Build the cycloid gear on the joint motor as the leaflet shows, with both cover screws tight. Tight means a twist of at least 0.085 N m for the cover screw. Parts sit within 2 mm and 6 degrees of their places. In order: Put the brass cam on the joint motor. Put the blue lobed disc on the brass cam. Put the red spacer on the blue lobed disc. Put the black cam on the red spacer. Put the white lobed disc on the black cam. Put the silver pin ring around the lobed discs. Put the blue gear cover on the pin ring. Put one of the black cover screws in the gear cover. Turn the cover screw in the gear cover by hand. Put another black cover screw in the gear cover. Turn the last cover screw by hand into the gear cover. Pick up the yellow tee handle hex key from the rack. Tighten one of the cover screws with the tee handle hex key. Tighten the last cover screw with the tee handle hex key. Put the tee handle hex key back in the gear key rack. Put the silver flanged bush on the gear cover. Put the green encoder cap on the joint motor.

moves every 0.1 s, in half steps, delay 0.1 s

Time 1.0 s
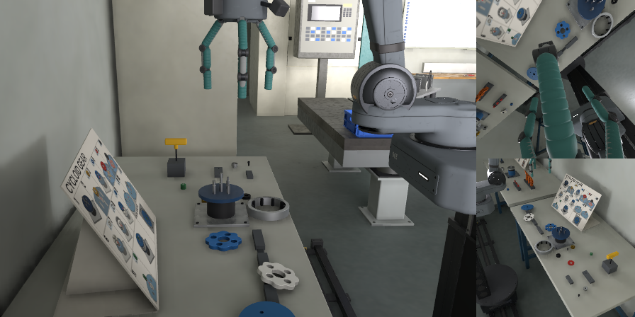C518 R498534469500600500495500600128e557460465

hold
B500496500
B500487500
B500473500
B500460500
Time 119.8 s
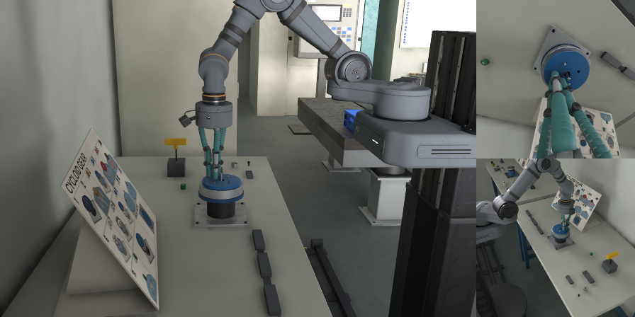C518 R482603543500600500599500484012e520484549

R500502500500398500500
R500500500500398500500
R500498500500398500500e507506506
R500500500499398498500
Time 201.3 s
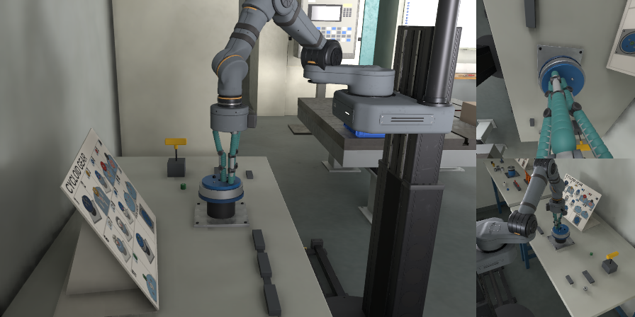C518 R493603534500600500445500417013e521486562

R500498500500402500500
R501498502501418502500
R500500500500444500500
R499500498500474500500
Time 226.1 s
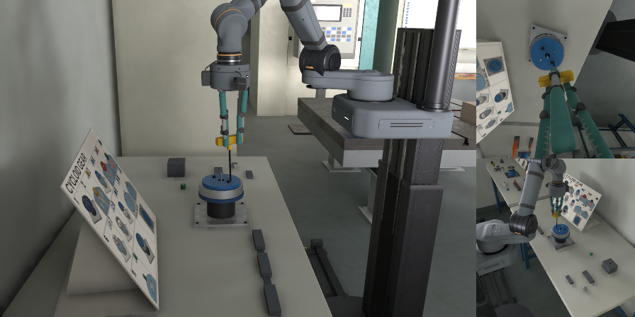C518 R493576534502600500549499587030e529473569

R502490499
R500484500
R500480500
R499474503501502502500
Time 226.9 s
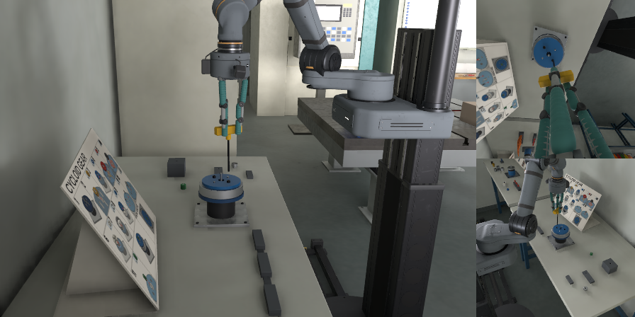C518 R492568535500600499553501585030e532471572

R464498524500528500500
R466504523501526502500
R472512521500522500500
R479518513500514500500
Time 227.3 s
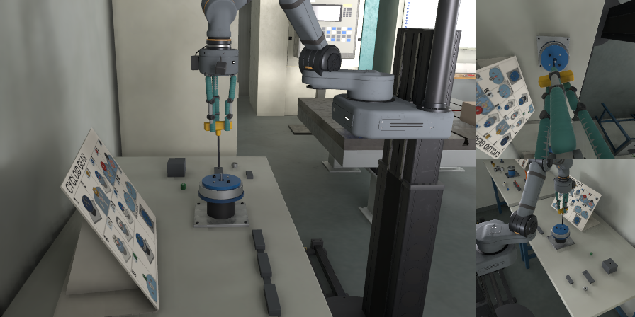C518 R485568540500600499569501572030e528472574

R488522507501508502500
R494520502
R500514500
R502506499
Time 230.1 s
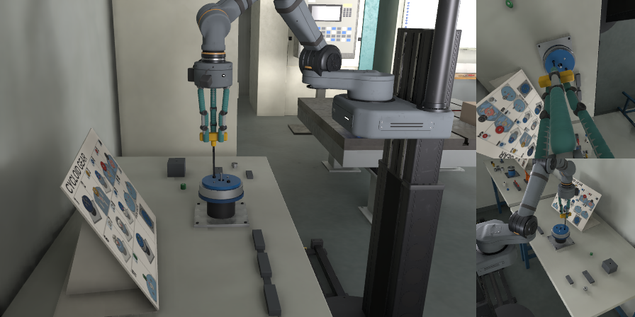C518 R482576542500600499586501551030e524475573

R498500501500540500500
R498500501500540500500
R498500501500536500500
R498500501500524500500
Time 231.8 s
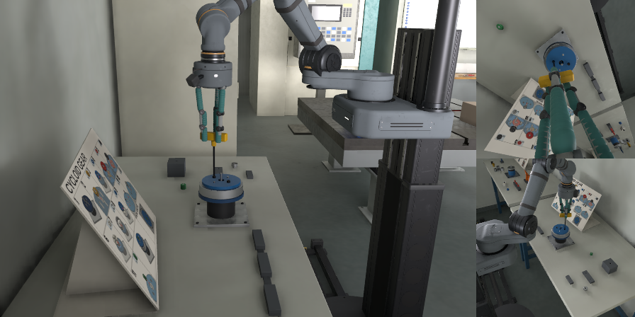C518 R481576542500600499598500519029e524474573

R498500501500530500500
R498500501500536500500
R498500501498536501500e502504506
R499500503498536501500
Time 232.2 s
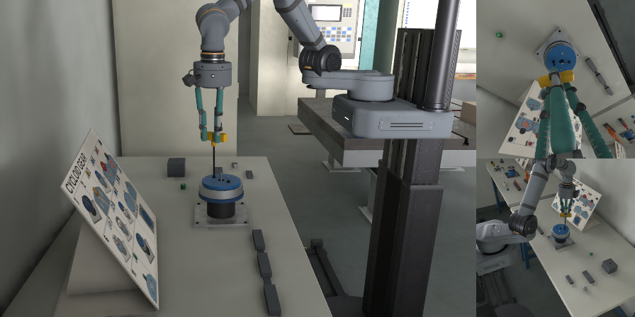C518 R481576543500600499600500502029e524474573

R499500503498534501500
R500500500500522500500
hold
R500500500500504500500
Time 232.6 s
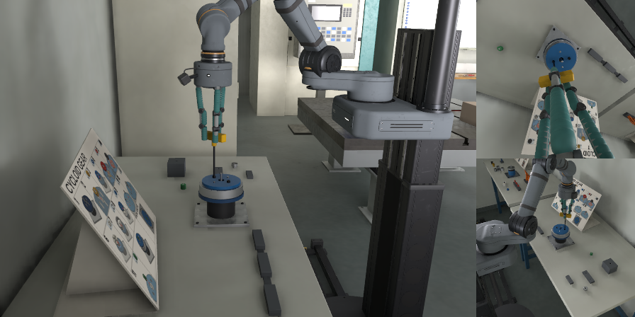C518 R481576543499600499598500482029e524475573

hold
hold
hold
hold
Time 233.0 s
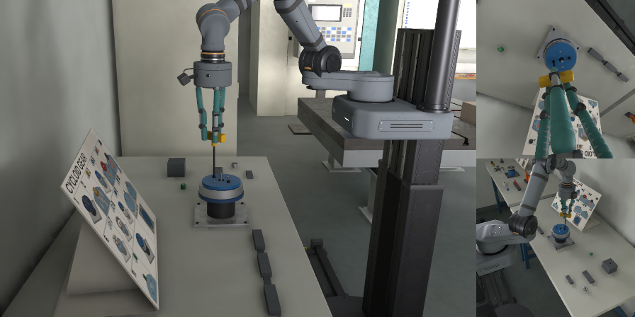C518 R481576543499600499598501480029e524475573

hold
hold
hold
hold
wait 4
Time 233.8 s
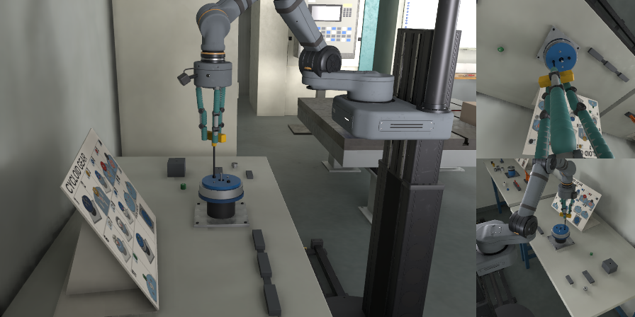C518 R481576543499600499598501480029e525475573

hold
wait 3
R500500500500488500500
R500502500500476500500
R500502500500482500500
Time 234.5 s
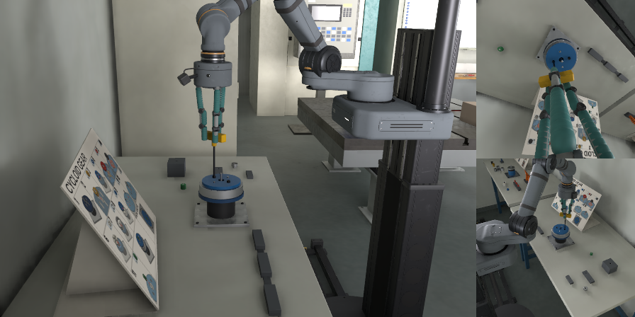C518 R481576543499600499599501484029e524475573

hold
R500502500500498500500
hold
hold
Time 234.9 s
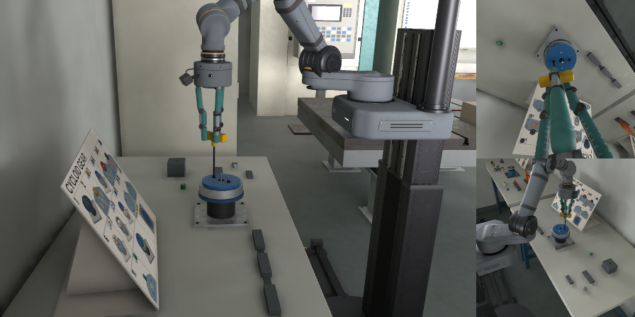C518 R481576543499600499600500492029e524475573

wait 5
R500498500
R500496500
R500494500
R500492500
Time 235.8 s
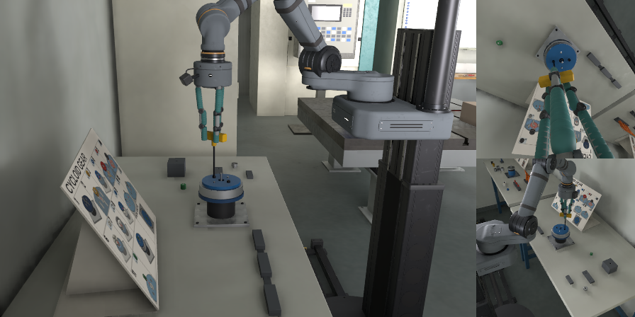C518 R481576543499600499600500492029e525475574

R500492500
R500494500
hold
hold
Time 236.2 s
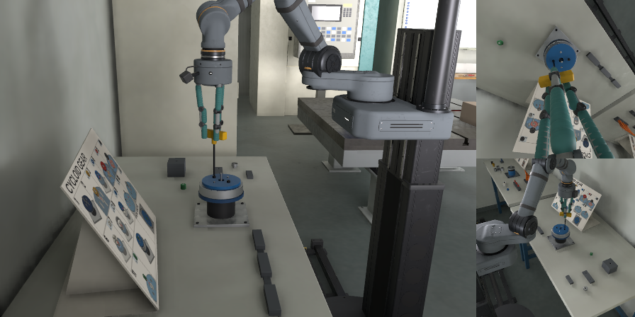C518 R481574543499600499600501492029e525474574

hold
R499492503
R496486506
R492480517500496500500
R488482529500494500500
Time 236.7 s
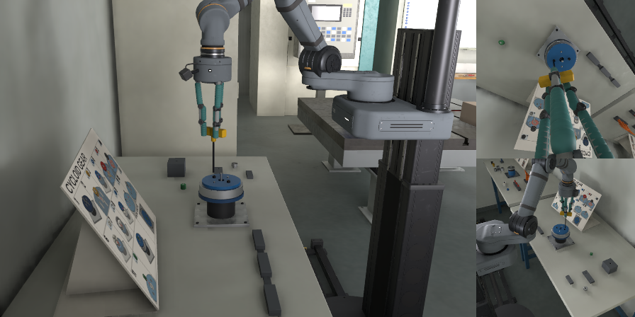C518 R481572544499600499600501493029e525474574

R480488550500488500500
R474498567500484500500
R468506574500482500500
R468510574500482500500
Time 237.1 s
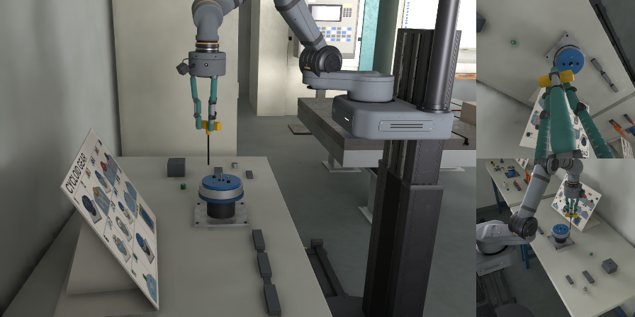C518 R476570555499600499600501502029e525473580

R468510574502482499500
R470510572503482501500
R470510572501482502500
R470510572501482502500
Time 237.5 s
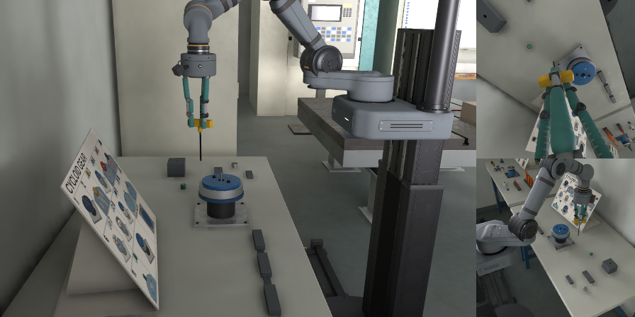C518 R469573571500600499599500516029e521475588

R468510572501484502500
R468510572501484502500
R468510572500482500500
R470510573500482500500
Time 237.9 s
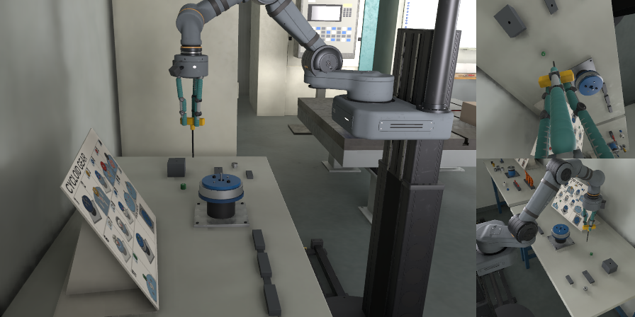C518 R463575586499600499596501529029e517477596

R468512574503484501500
R468512574503484501500
R468510572501482502500
R468510572501482502500
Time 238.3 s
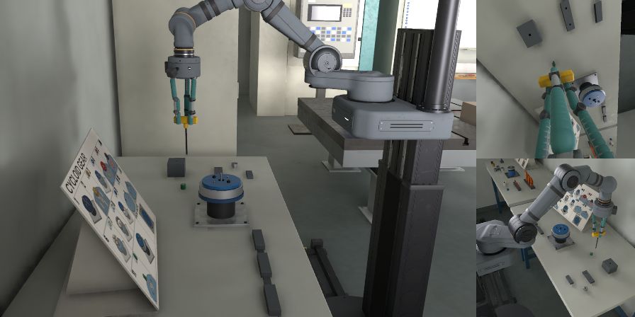C518 R456578602500600500591500541029e512482604

R468512572501484502500
R470516567501486502500
R475522554503488501500
R480526541503492501500
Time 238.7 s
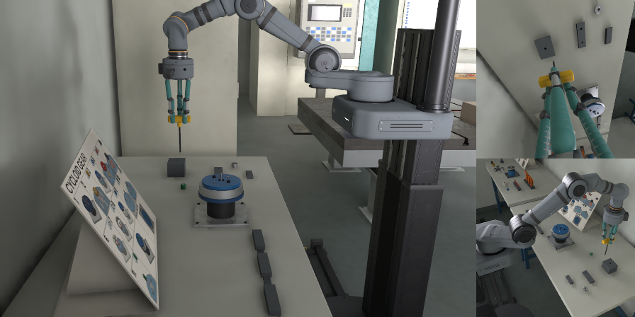C518 R449581617499600500586501551029e507489612

R483530531501494502500
R485532526501496502500
R490526522501498502500
R494518516501498502500
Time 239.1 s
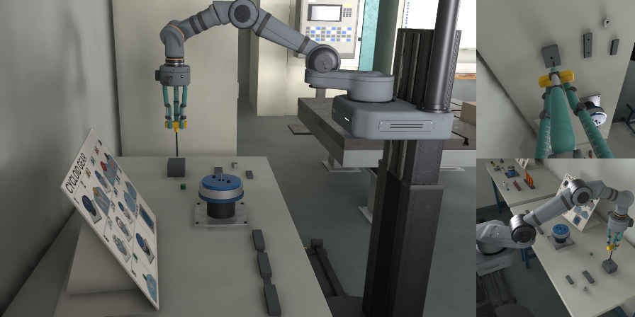C518 R446587624499600500584501555029e503495616

R498508510
hold
hold
hold
R499502498499500498500
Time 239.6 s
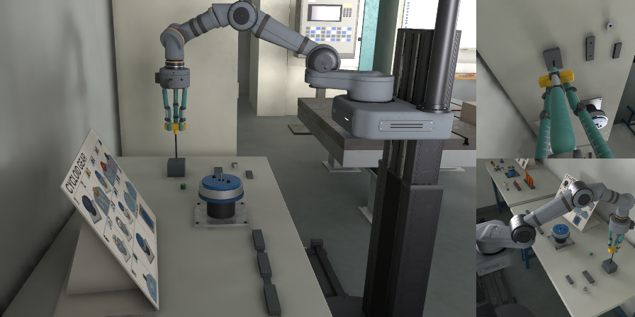C518 R445589625498600500583501556029e502497617

R501504497
R501506497
R502508499
R501512502
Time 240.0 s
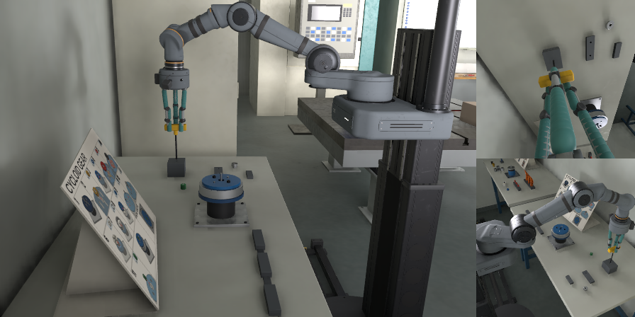C518 R445590625499600500583501556029e502498617

R500516500
R502522499
R501526497
R501530497e498518505
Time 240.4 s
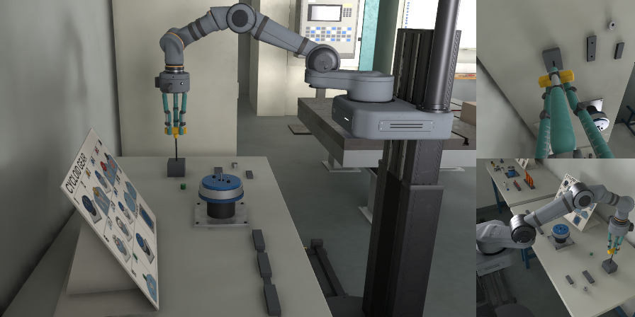C518 R445593625499600500583501556029e501499617

R501532497
R502530499
R502524499
R502518499
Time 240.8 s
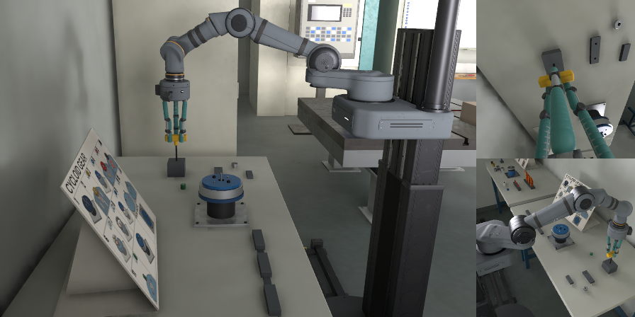C518 R445600625499600501583501556029e500503618

R501510497
hold
hold
hold
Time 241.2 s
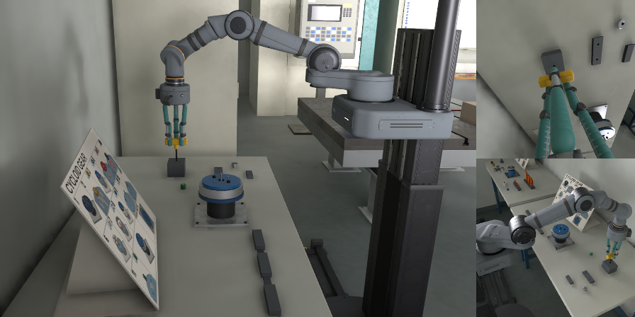C518 R445602625499600501583501556029e500504618

R502500499498500501516
hold
hold
hold
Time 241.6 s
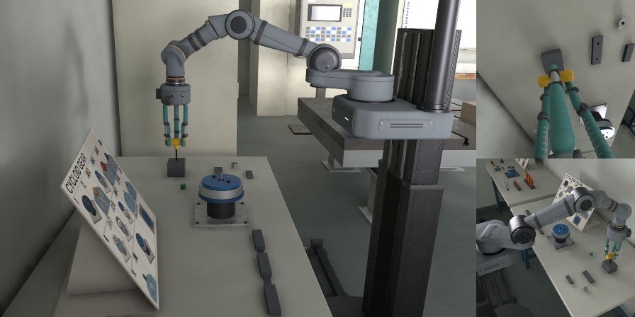C518 R446602625498600500583501556045e500504618

hold
hold
hold
hold
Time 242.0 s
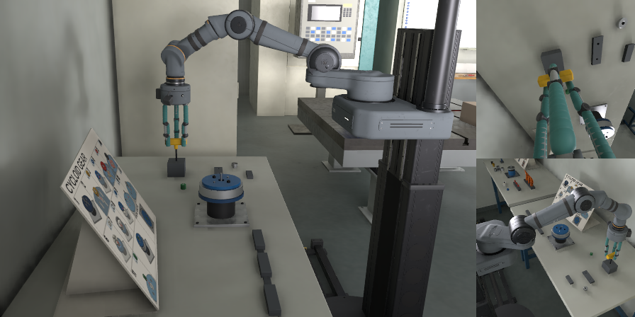C518 R446602625498600500583501555046e500504618

hold
hold
R500490500
R499478498
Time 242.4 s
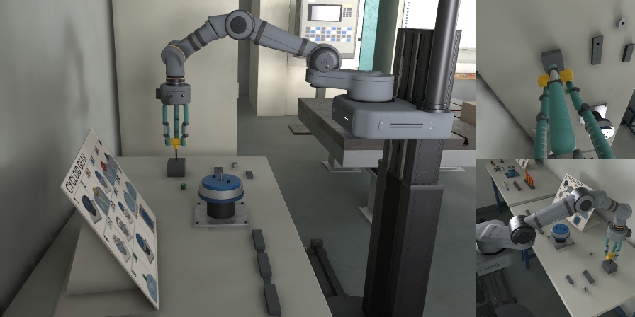C518 R446602625499600500583501555046e500504618

R502466499
R504462500502498499492
R523468508501496497500
R541478515499494498500
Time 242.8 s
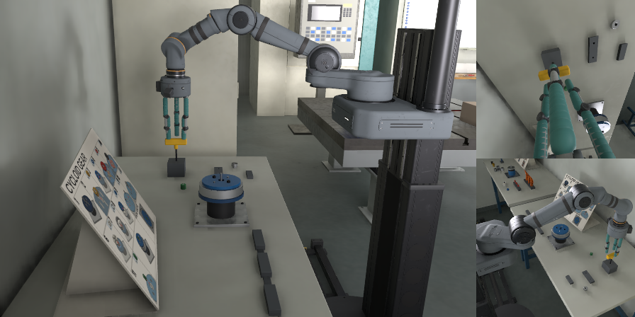C518 R446595625499600501583501556039e501500618

R558488523497492499500
R568496528497490499500
R570508527499488498500
R567520526499488498500
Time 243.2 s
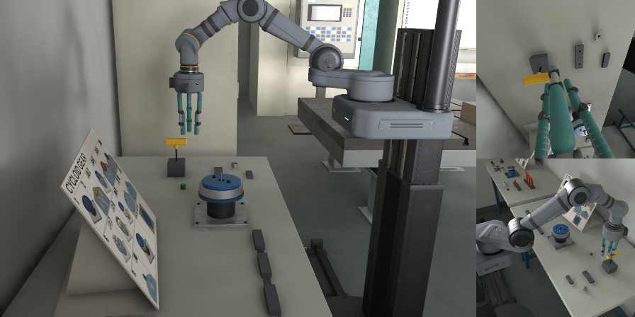C518 R459593630499600499579501562038e509491622

R564530527499490498500
R562538528499492498500
R563540525499492498500
R565540525499490498500
